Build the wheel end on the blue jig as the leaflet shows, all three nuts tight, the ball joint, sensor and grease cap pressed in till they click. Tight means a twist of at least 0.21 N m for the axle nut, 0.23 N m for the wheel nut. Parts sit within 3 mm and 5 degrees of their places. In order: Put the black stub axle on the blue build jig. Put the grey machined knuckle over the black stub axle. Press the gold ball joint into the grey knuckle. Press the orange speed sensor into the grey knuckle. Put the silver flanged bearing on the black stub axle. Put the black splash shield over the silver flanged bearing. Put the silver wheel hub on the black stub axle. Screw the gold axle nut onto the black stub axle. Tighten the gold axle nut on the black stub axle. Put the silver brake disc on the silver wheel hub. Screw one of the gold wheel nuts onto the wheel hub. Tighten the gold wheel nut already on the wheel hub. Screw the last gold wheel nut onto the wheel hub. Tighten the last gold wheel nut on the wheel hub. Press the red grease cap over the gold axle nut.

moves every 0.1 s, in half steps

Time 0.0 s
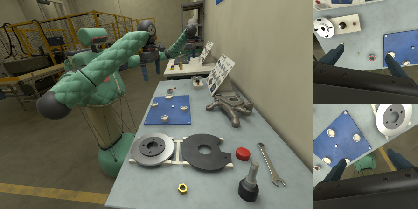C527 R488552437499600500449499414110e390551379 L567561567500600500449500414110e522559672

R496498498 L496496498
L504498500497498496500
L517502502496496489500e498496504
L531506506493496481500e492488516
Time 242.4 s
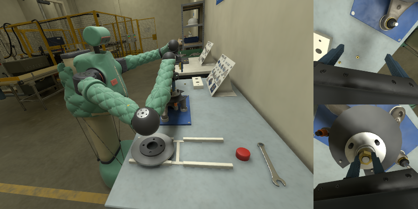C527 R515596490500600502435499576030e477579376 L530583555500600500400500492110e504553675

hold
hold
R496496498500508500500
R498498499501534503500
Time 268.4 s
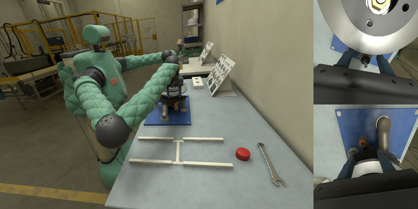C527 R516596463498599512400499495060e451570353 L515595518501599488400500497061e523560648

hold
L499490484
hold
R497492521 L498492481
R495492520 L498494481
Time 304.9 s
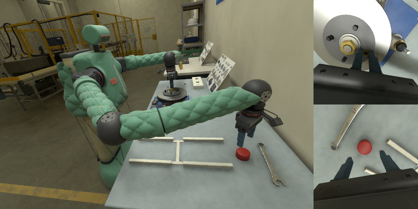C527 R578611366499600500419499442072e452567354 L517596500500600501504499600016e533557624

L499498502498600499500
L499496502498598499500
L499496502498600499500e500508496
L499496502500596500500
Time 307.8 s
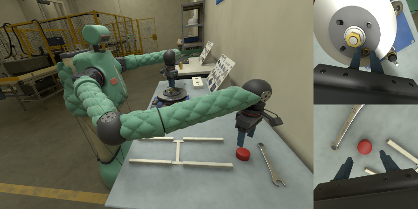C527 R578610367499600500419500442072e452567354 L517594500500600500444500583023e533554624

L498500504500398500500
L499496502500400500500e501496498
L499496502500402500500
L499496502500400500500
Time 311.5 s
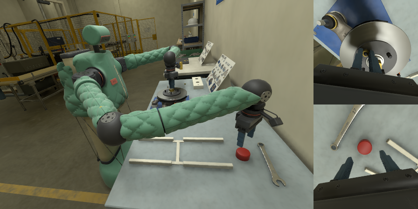C527 R578611367499600500419499442072e452568354 L517596501500600500541500409016e532546626

L497498501500600500500
L497498501500598500500
L497498501500600500500e503516493
L496498503499600502500
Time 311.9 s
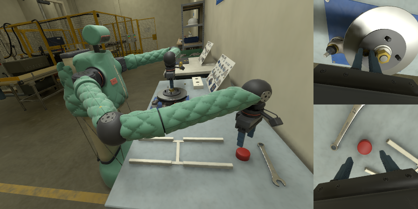C527 R578610367499600500419500442072e452567354 L517596501500600500470500405016e532548625

L496498503499600502500
L496498503500600500500e503518495
L496498503500598500500
L496498503500600500500
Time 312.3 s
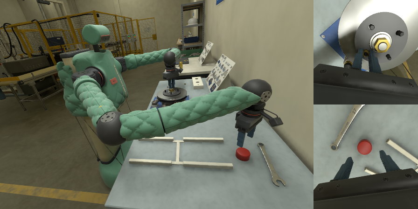C527 R578610366499600500419500442072e452567354 L517596501500600500413500450016e532550625

L498498504500598500500e502512496
L498498504500600500500
L498498504500596500500
L498498504502598501500
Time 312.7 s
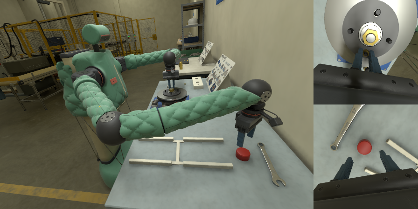C527 R578611366499600500419500442072e452567354 L517596500500600500403500523016e533552625

L498498504500598500500
L500498504500598500500e501512494
L500498504500598500500
L501498503500598500500
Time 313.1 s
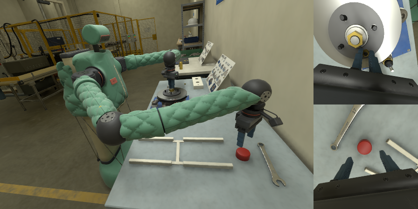C527 R578610366499600500419500442072e452567354 L517596500500600500444500583016e533554625

L501498503500596500500e503510493
L501498503500596500500
L499498502501598498500
L499498502499600497500
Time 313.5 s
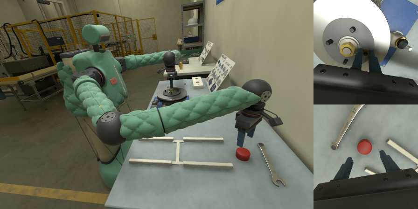C527 R578611367499600500419499442072e452567354 L516596500500600501513499599016e533556624

L499498502498598499500e502508496
L500496500500598500500
L502496501500598500500
L500496500498586499500
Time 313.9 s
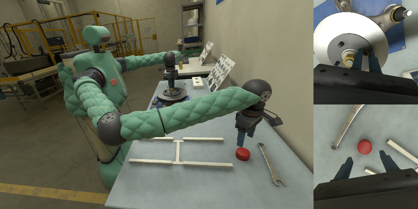C527 R578610367499600500419500442072e453568354 L516597501500600501576500565016e533557624

L500496500498566499500
L500496500500548500500e502504496
L500498500500532500500
L500498500498518499500
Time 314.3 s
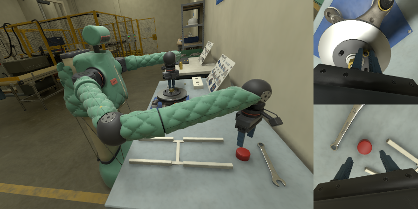C527 R578610367499600500419500442072e453568354 L516597501500600501593500537016e533557624

L500498500498506499500
hold
hold
L499498502500500500500
hold
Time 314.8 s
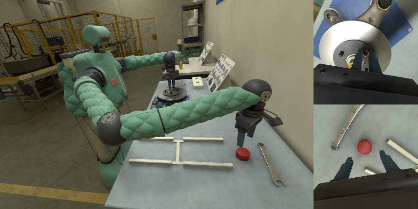C527 R578611366499600500419500442072e453568354 L516597501500600501594500535016e533558624

hold
hold
L498498504500500500500
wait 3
L498498504500500500507
hold
hold
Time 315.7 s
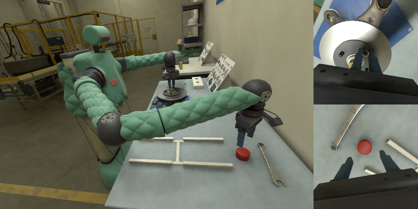C527 R578611366499600500419500442072e452568354 L516597501499600501594500534024e533558624

hold
hold
L498490499498498499500
L500480500
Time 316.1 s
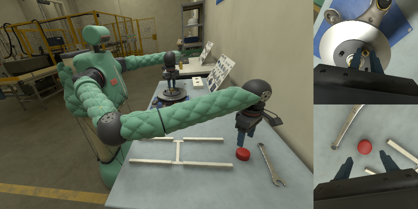C527 R578610367499600500419499442072e452568354 L516596501500600500594500535023e533558624

L500482500498484499500
L499492502500466500500
L499496502500440500500
L499496502501416498500
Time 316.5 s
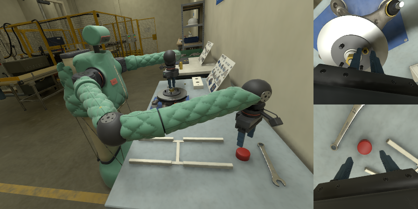C527 R578611367499600500419499442072e452568354 L517594501500600500577500564023e533557624

L497496501501404498500e502494496
L497498501500402500500
L499498502500400500500
L498498504500398500500e500496500
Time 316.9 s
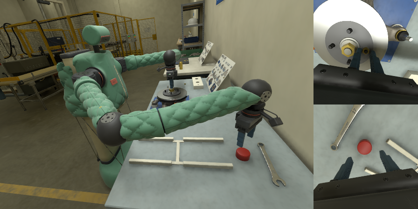C527 R578610367499600500419500442072e452568354 L517594500500600501513500599023e533555624

L498498504500400500500
L496498503500400500500
L497494501501402498500
L496498503501398498500e502494496
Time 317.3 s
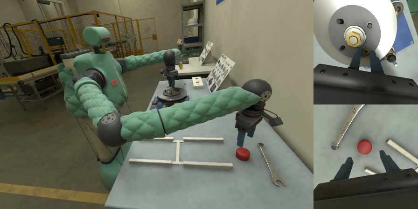C527 R578610367499600500419500442072e453569354 L517594500500600501442499582023e533553624

L497498501500400500500
L499498502500400500500
L498500504500400500500e501500498
L498498504498400499500
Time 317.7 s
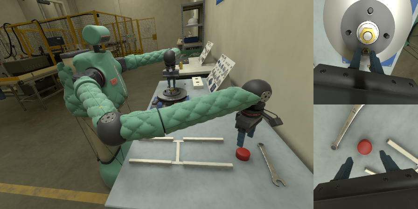C527 R578610367499600500419499442072e452568354 L517594501500600501402500519023e533550625

L497496501498400499500e500492500
L497498501500402500500
L499496502500400500500
L498498504500400500500e500494500
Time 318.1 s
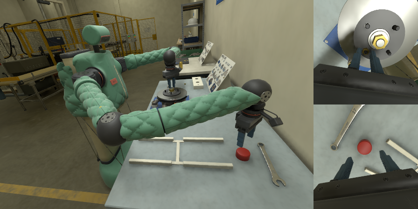C527 R578611366499600500419500442072e452568354 L517594501500600500415500447023e532548625

L498496504500402500500
L497496501500402500500
L497496501500398500500
L498498504500398500500e499492497
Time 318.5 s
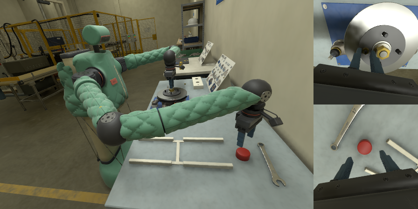C527 R578611367499600500419499442072e452568354 L517594501500600500475500403023e532546625

L498498504500400500500
L498496504500402500500
L499496502498402499500
L499498502498402499500e499490497
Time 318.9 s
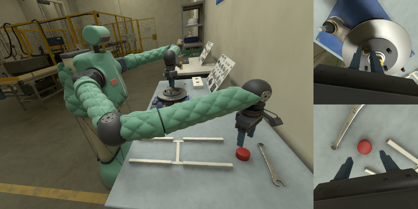C527 R578610367499600500419500442072e452568354 L517594501500600500546500411023e532543626

L496498503500414500500
L496496503500436500500
L499504502500466500500
L499512502500486500500
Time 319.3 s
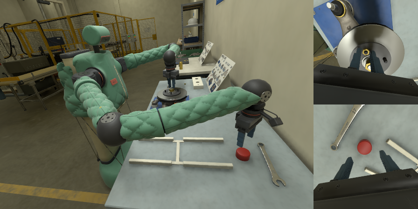C527 R578610366499600500419500442072e452568354 L516595501500600500577500436023e531541626

L499512502
hold
hold
L496496503500500500497
hold
